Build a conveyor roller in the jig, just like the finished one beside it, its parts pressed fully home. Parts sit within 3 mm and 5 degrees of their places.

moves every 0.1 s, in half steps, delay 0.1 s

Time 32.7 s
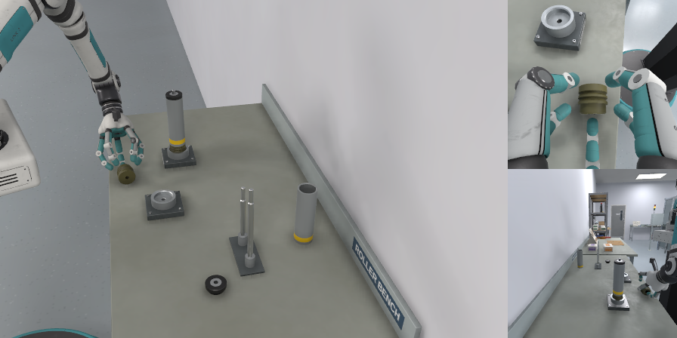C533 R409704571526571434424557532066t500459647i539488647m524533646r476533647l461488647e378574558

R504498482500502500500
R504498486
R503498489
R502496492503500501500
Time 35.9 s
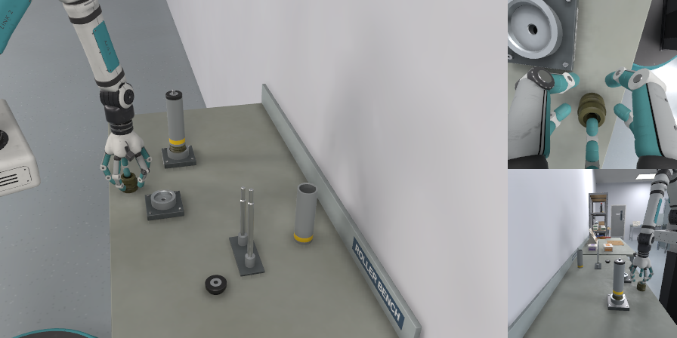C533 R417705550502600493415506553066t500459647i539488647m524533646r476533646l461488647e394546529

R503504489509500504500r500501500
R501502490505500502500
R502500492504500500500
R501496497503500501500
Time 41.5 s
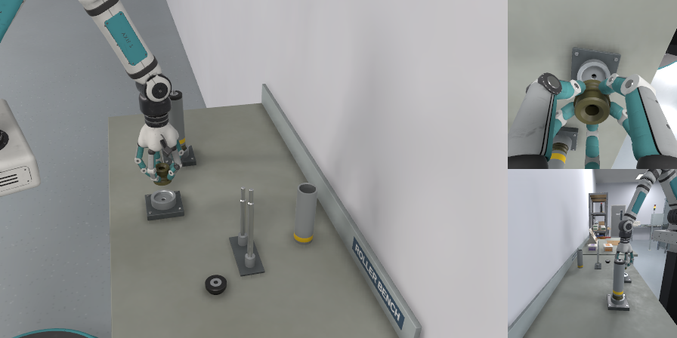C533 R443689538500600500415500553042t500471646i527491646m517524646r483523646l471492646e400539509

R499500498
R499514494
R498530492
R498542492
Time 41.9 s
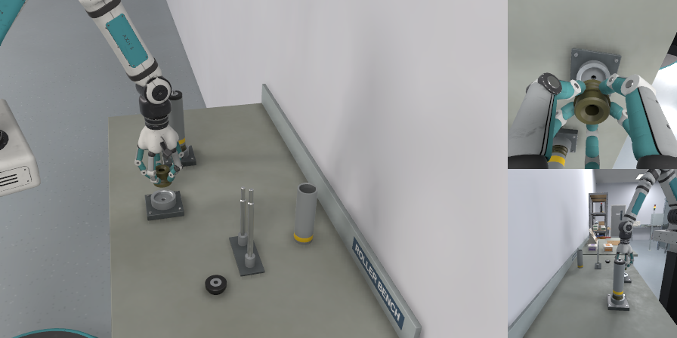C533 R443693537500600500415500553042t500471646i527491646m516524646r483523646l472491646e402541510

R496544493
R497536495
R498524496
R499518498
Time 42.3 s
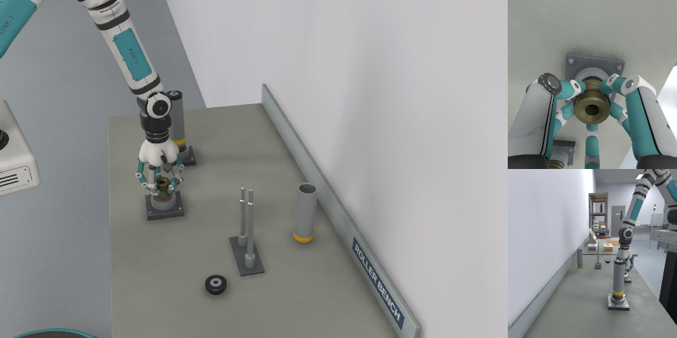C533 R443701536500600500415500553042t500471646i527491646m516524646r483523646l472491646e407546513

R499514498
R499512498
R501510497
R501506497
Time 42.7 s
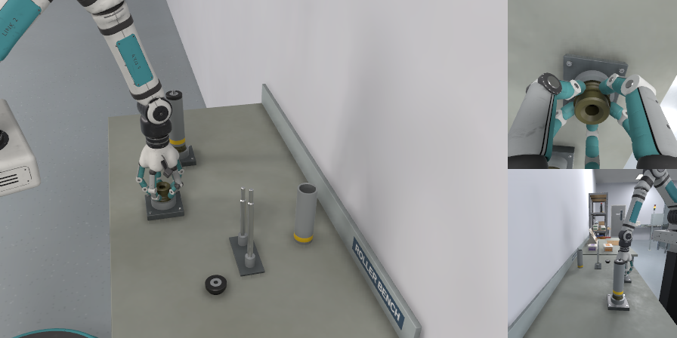C533 R443704536500600500415500553042t500471646i527491646m516524646r483523646l472491646e409548514

hold
Rm480467476r522468476l537508477
hold
Rt500521489i473510483m484474483r517475483l529506484
R499502498t500507497i490504496m494490496r506491496l511502496
R499500498t500499500i500500501m500500501r500500501l500500501
Ri501500500m500501500r500501500l499500500
R501500497
Rt500500499i500500499m500500499r500500499l500500499
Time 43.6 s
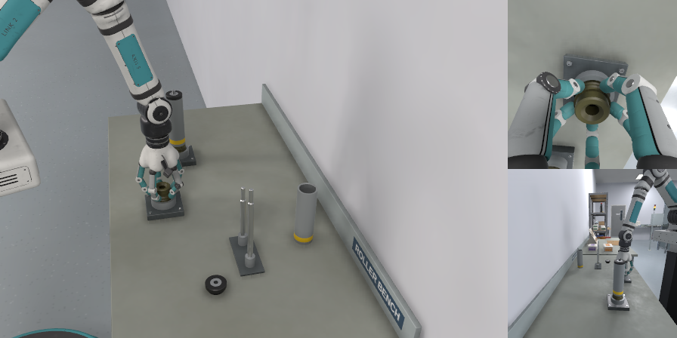C533 R443704536500600500415500553046t500469646i529490646m518526647r482525647l470491647e409548514

R498500496t500497499i502500499m501501499r499501499l498499499
Rt500493500i507498500m504505500r495506500l494497500
Rt500490501i509497500m506507500r494508500l491496500
Rt500494501i507498501m505505500r496506500l494498501
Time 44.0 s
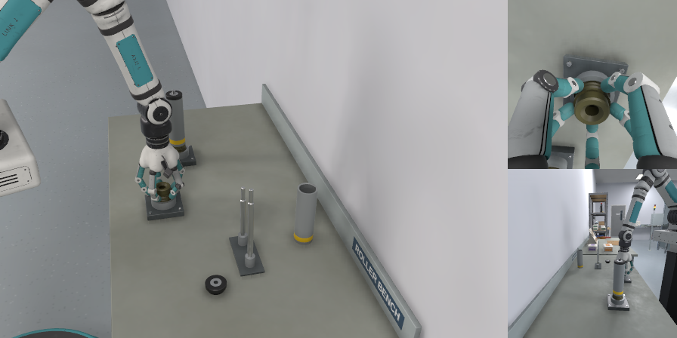C533 R443704536500600500415500553051t500466645i531490646m519528646r480527646l467490646e409548514

hold
hold
Rl501500500
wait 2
R499474498
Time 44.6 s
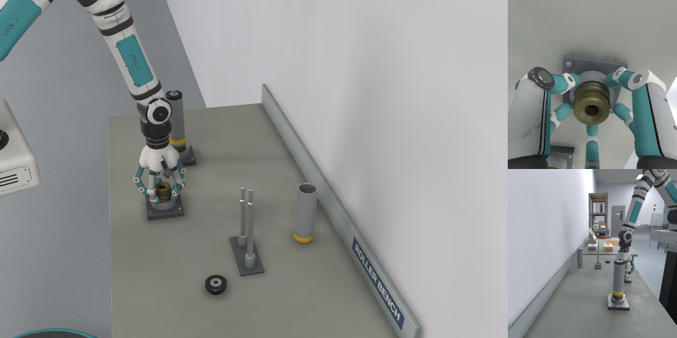C533 R443704536500600500415500553065t500460646i538488647m524532646r476533646l462488647e409548514

R501446497500502500500t500501500i498500500m499499500r501499500l502501500
R509422488500508500500t500505500i495501500m497497500r503496500l505502500
R520410478500516500500t500508500i492502500m495494500r505494500l508503500
R539412463500522500500t500510500i490503500m494492500r506492500l510503500
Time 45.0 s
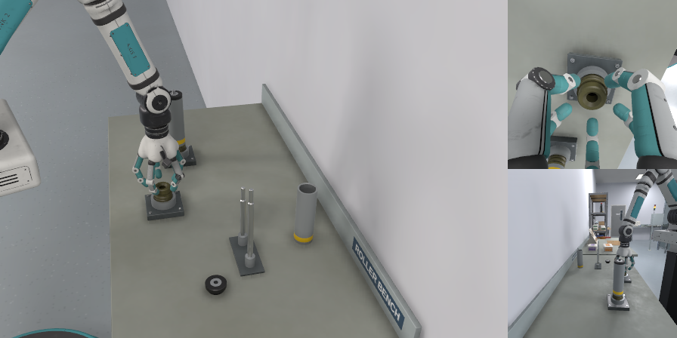C533 R443694535500600500417500555062t500462646i536488647m523532646r477532646l464488647e403541510

R552422446500528500500t500511500i489504500m494491500r506491500l511503500
R564430437500532500500t500511500i489504500m494491500r507490500l511503500
R566436434500532500500t500505500i495502500m496494500r504494500l505502500
R567442431498532501500t500504500i495502500m497496500r503496500l505502500
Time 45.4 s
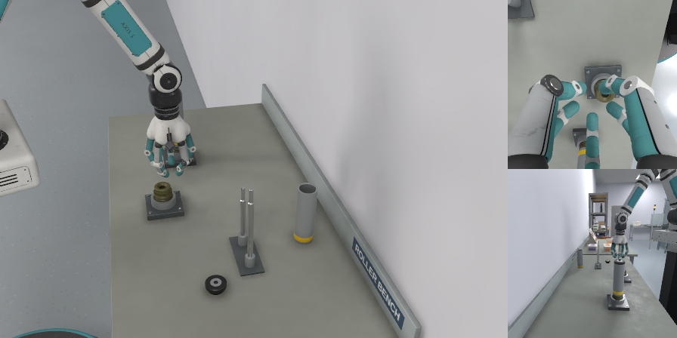C533 R456675523500600501432500573034t500476647i523492647m515521647r485521647l477492647e396533496

R569444430498532501500t500502499i496501498m498498499r502497499l504502498
R570446429500532500500t500510496i486504493m493490494r508489494l514504493
R570448429500532500500t500501500i499500500m499498500r501499500l501500500
R570450429500530500500t500504498i494502497m496494497r504495497l506502497
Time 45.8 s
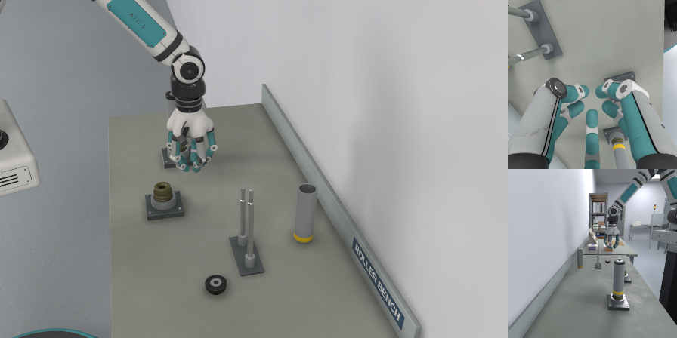C533 R471663508500600501452499588019t500483644i515495643m510514644r490514644l486495643e397532489

R570452429497528499500t500496502i506498503m502503503r497504503l494498503
R571456426497520499500
R573460425500510500500
R573468425500504500500
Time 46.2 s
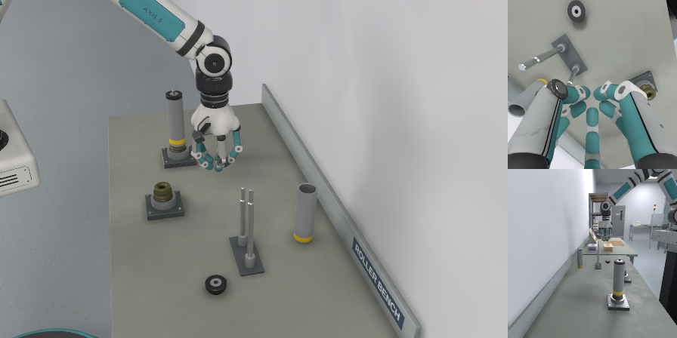C533 R485654494500600500467500594022t500480646i518494645m511515646r489515646l483494645e401534485

R570476429499502498500
R554494445
R534508463
R515510482
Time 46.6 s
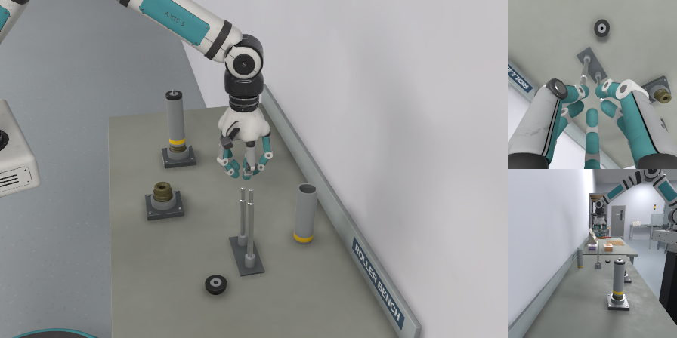C533 R500649480500600501469499595025t500479646i520493646m512516646r488517647l480493646e409540480

hold
hold
hold
hold
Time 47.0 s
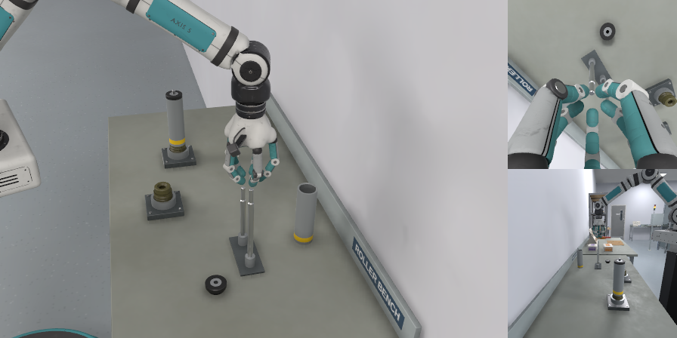C533 R502651477500600500469500595025t500479646i520493646m512516646r488517647l480493646e411541479

hold
hold
R496498502
hold
hold
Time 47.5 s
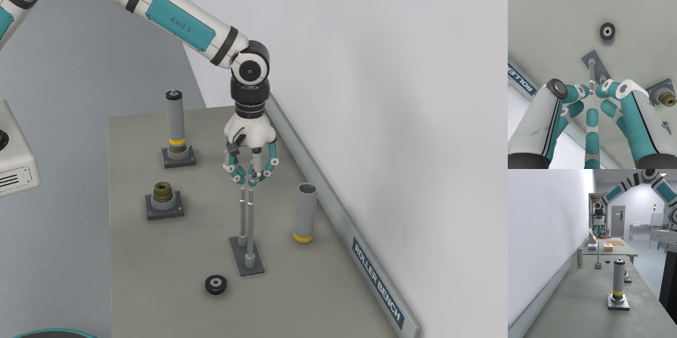C533 R502651478500600500469500595025t500479646i520493646m512516646r488517647l480493646e411541479

hold
R501518506
R504538511
R505550509
R501552502
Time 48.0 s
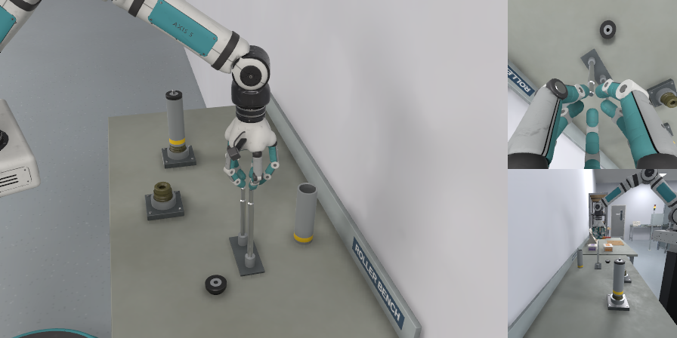C533 R503656479500600500469500595025t500479646i520493646m512516646r488517647l480493646e415544480

R497552499
R496552500
R498548501
R500540500
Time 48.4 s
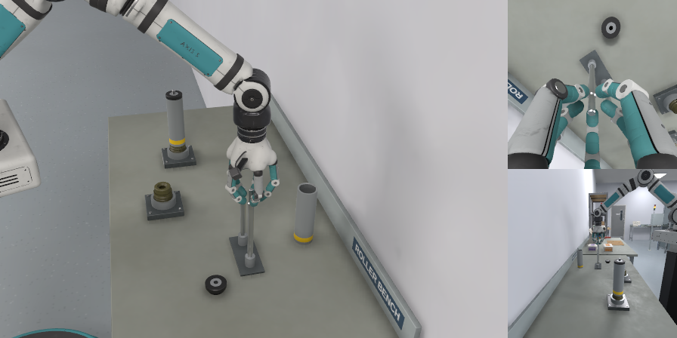C533 R503667479500600500469500595025t500479646i520493646m512516646r488517647l480493646e418547480

R497522499
hold
hold
hold
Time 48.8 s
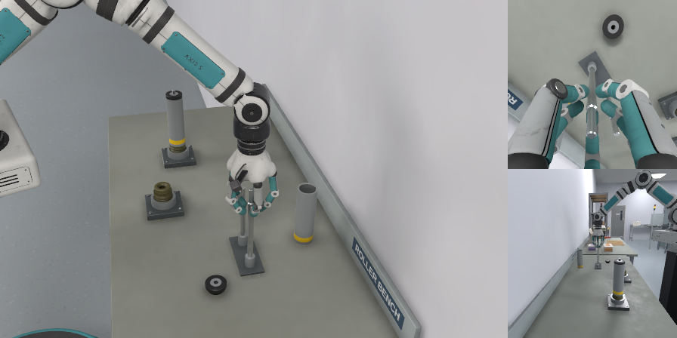C533 R503672479500600500469500595025t500479646i520493646m512516646r488517647l480493646e421549480

Rt500501500i499500500m499499500r501499500l501500500
Rt500505500i496501500m497496500r503496500l504501500
hold
Rt500505500i496502500m497496500r503496500l504502500
Rt500505500i496502500m497496500r503496500l504502500
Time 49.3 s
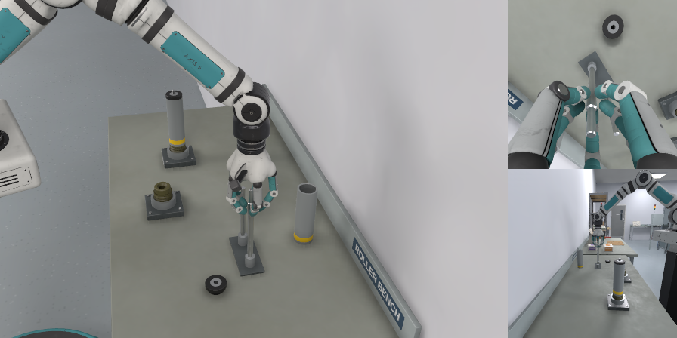C533 R503672479500600500469500595019t500483646i517494646m510514647r490514647l483494646e421549480

Rt500505500i496502500m497496500r503496500l504502500
Rt500505500i496501500m497496500r503495500l504501500
Rt500499499i495501500m500499499r500499499l505501500
Rt500499499i495501500l500500499
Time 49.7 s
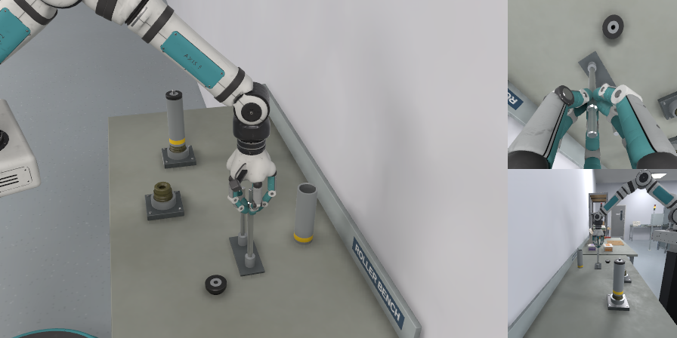C533 R503672479500600500469500595011t500487648i513496647m508511648r492511648l487496647e420549480

Rt500508496i493503495m494492494r507491494l508503495
Rt500519490i479507484m485479484r516479484l522507484
Rt500526483i469510473m479471473r522470472l533510474
R497496499t500521487i474508480m483476480r518475478l527508480
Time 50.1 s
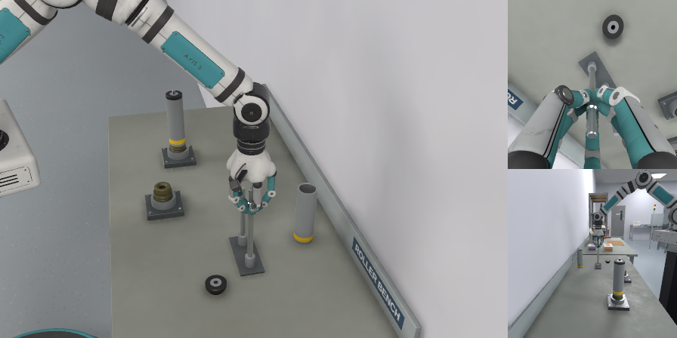C533 R503673479500600500469500595008t500488647i511496646m507509646r493510647l488496646e421549480

R497480499i475508481m483477480r517475479
R498462501l525509481
R498448501t500524484i472510477m481475476r519473475l529510477
R493442504t500525483i471510476m480473474r520471473l530510476
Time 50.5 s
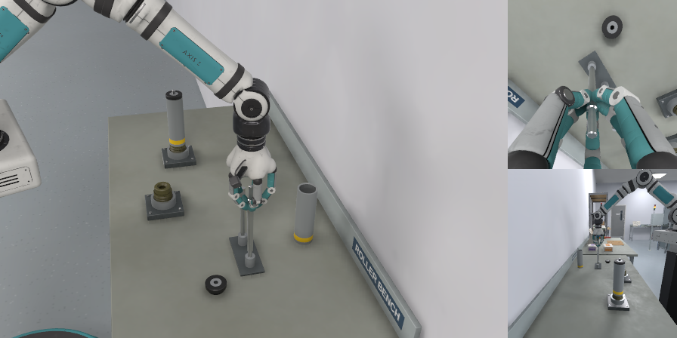C533 R503669479500600500469500595008t500488647i511496646m507509646r493510647l489496646e419548480

R471442523t500527480i468511472m478471470r521469469l533511472
R446448543t500528479i467511470m477470468r522468466l534511470
R429460558
R420470562
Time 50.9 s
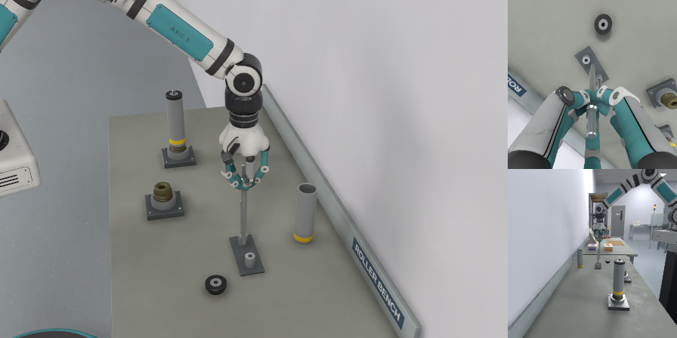C533 R497658484501600500469500595007t500488646i510496646m507509646r494510647l489496646e410540482

R418478566
R419480568
R420480570
R421480571
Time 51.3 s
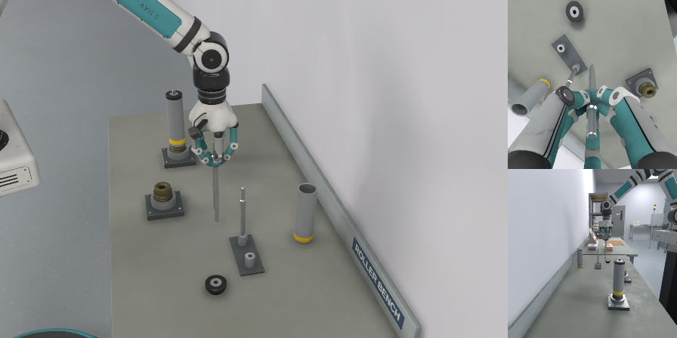C533 R478652501501600500469500595007t500489646i510496646m507509646r494510647l489496646e393530488

R422482573i468511472
R423482572
R425482571
R426482573
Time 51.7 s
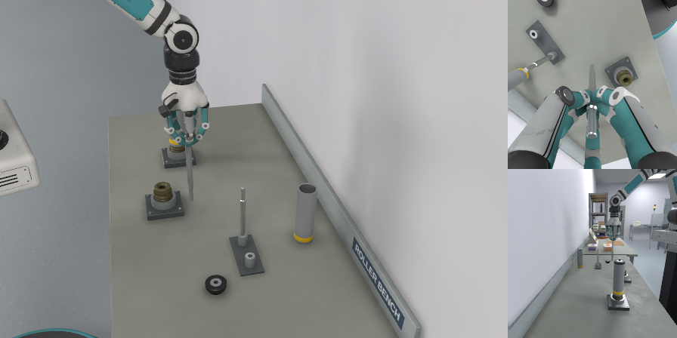C533 R461649517501600500469501595007t500489646i510496646m507509646r494510647l489496646e381526490

R426486573
R429492569
R445504553t500529478r521467466l534511471
R466514533
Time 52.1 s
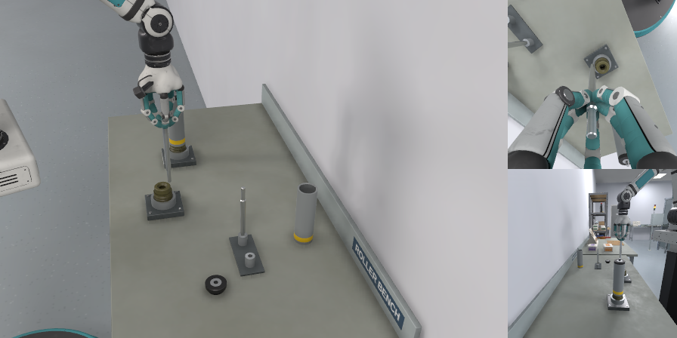C533 R446647533501600500469501595007t500489646i510496646m507509646r494510647l489496646e374524492

R485510515
hold
hold
hold
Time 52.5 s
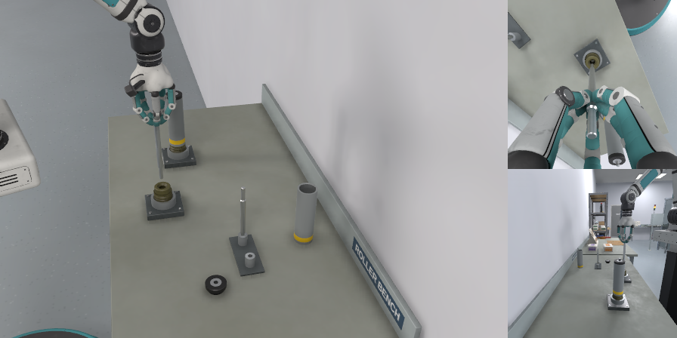C533 R443649537500600500469500595007t500489646i510496646m507509646r493510647l489496646e374524492

hold
Ri469511473m478469467r522467465
R500498496
hold
R500498496
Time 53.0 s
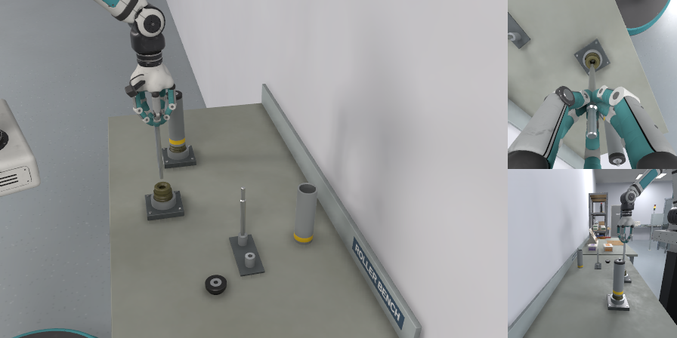C533 R443649536500600500469500595007t500489646i511496646m507509646r493510647l489496646e374524492

hold
hold
R498516496
R498534496502500499500
R499540498
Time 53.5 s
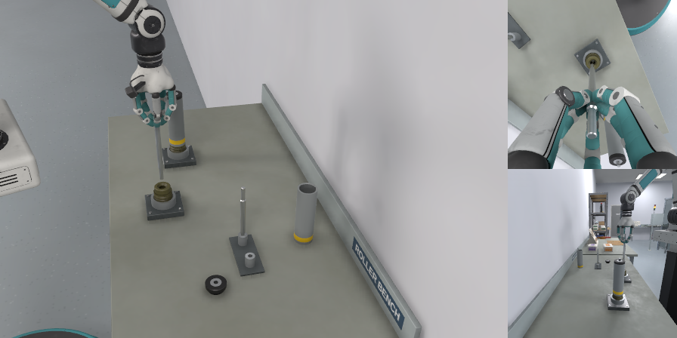C533 R443652536500600500469500595007t500489646i511496646m507509646r493510647l489496646e377525494

R499534498
R498532496t501529477i469511474r521466465l533510472
R498532496
R498530496
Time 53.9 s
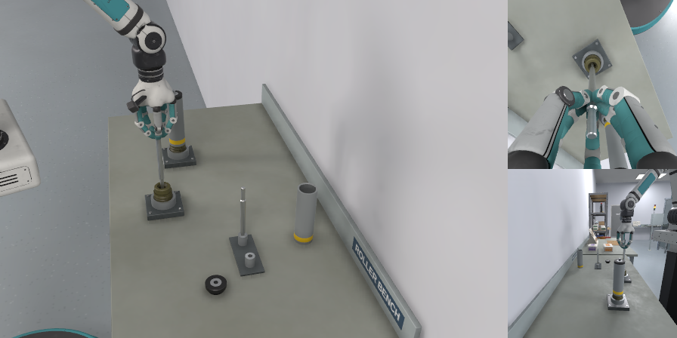C533 R443660536500600501469500595007t500489646i511496646m507509646r493510647l489496646e381527497

R499528498
R499526498
R498524496
R498520496
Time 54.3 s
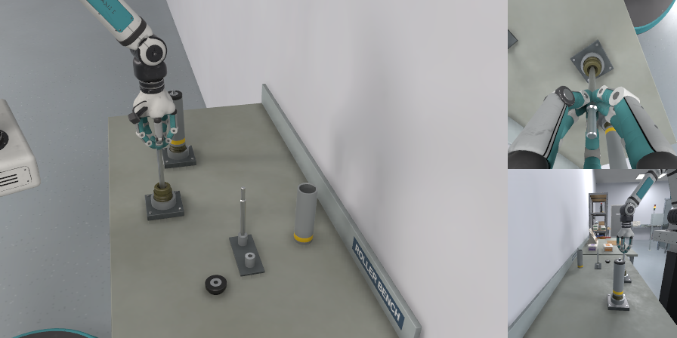C533 R443666536500600501469499595007t500489646i511496646m507509646r493509647l489496646e385528499

R498516496i470511475r522467464
R501508497
hold
hold
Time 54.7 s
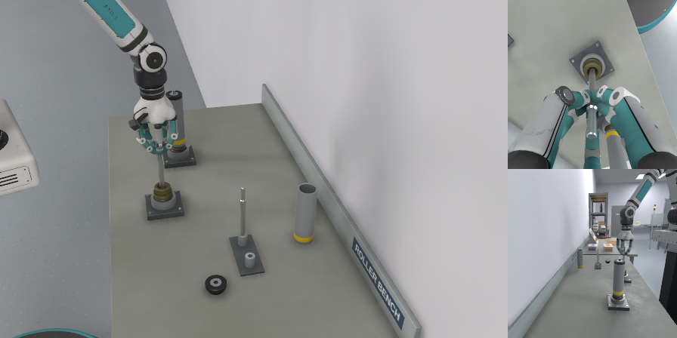C533 R443670536501600501469499595007t500489646i511496646m507509646r493510647l489496646e387529500

hold
R498502496t500516490i484506489m487482486r512480485l518506488
R498500496t500500499i499500500m500499500r500499500l501500500
R498498496t500499500i501500500m500501500r500501500l499500500
Rm500501500
Rt500500499i500500499m500500499r500500499l500500499
R499500498i500500499m500500499r500500499l500500499
